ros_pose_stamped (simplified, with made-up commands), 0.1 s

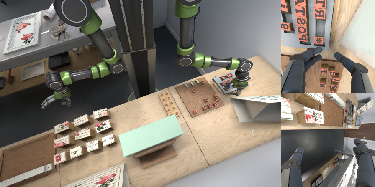R 218 -594 1083, 26 -72 -65, 22 -61 76, 126, tips 0 -75 146, 12 74 147, -12 74 147. L 262 617 922, -4 1 -100, 98 20 -4, 31, tips 0 25 145, 12 -23 147, -12 -24 147. Base. Camera 611 -22 1799, -46 -2 -89, 15 98 -10
right_pose: {position: {x: 0.2178, y: -0.5945, z: 1.0828}, orientation: {x: 0.893, y: 0.157, z: 0.074, w: 0.414}}
right_gripper: {position: 0.1261}
right_thumb: {thumb_x: 0.0000, thumb_y: -0.0749, thumb_z: 0.1456}
right_index: {index_x: 0.0115, index_y: 0.0737, index_z: 0.1467}
right_middle: {middle_x: -0.0115, middle_y: 0.0737, middle_z: 0.1467}
left_pose: {position: {x: 0.2619, y: 0.6168, z: 0.9224}, orientation: {x: -0.632, y: -0.775, z: 0.009, w: 0.022}}
left_gripper: {position: 0.0312}
left_thumb: {thumb_x: 0.0000, thumb_y: 0.0249, thumb_z: 0.1451}
left_index: {index_x: 0.0115, index_y: -0.0230, index_z: 0.1466}
left_middle: {middle_x: -0.0115, middle_y: -0.0238, middle_z: 0.1468}
base: {forward: 0.0000, left: 0.0000, turn_left: 0.000}

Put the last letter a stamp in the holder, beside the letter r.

right_pose: {position: {x: 0.2177, y: -0.5945, z: 1.0828}, orientation: {x: 0.894, y: 0.157, z: 0.074, w: 0.414}}
right_index: {index_x: 0.0115, index_y: 0.0736, index_z: 0.1468}
right_middle: {middle_x: -0.0115, middle_y: 0.0736, middle_z: 0.1468}
left_pose: {position: {x: 0.2961, y: 0.5564, z: 0.9213}, orientation: {x: -0.622, y: -0.783, z: 0.012, w: 0.016}}
left_gripper: {position: 0.0316}
left_thumb: {thumb_x: 0.0000, thumb_y: 0.0241, thumb_z: 0.1451}
left_index: {index_x: 0.0115, index_y: -0.0231, index_z: 0.1465}
left_middle: {middle_x: -0.0115, middle_y: -0.0240, middle_z: 0.1465}
base: {forward: 0.0000, left: 0.0001, turn_left: 0.000}
